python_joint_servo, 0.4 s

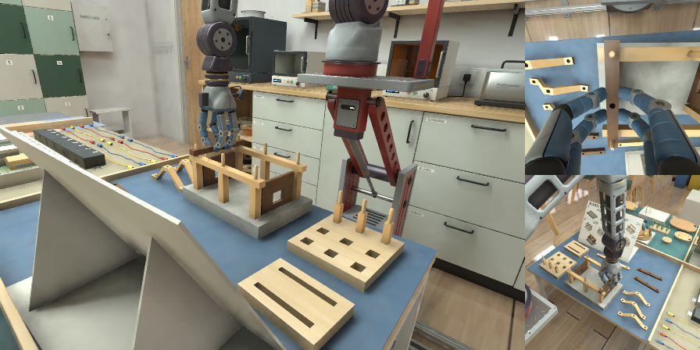R joints 18 49 123 -1 7 -106, 588 -136 138, 0 0 -100, 1 100 0, 11, tips 18 -13 146, 18 14 146, -18 13 146, -18 -14 146. Torso joints 571. Base. Camera 1093 470 356, -70 -62 -36, -67 74 3
arm.servo_j([0.315, 0.863, 2.148, -0.021, 0.130, -1.853])
arm.gripper.move(0.011)
arm.move_thumb(0.018, -0.013, 0.146)
arm.move_index(0.018, 0.014, 0.146)
arm.move_middle(-0.018, 0.013, 0.146)
arm.move_ring(-0.018, -0.014, 0.146)
torso.move(0.571)
base.move(0.000, 0.000, 0.000)

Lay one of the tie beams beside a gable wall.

arm.servo_j([0.313, 0.873, 2.145, -0.022, 0.124, -1.850])
arm.gripper.move(0.000)
arm.move_thumb(0.018, 0.011, 0.132)
arm.move_index(0.018, -0.022, 0.124)
arm.move_middle(-0.018, -0.023, 0.124)
arm.move_ring(-0.018, 0.020, 0.126)
